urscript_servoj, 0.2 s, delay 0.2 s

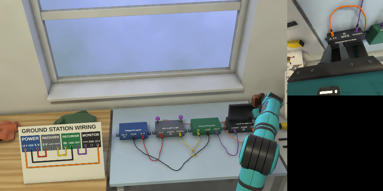R joints 3 10 100 17 50 -42, 821 15 128, 36 21 -91, -51 86 0, 26. Camera -576 39 1253, 72 36 -59, 42 -91 -3
servoj([0.0469, 0.1721, 1.7463, 0.3051, 0.8722, -0.7415])
rq_move(195)

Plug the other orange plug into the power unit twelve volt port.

servoj([-0.0769, 0.1628, 1.6828, 0.2780, 0.9993, -0.7811])
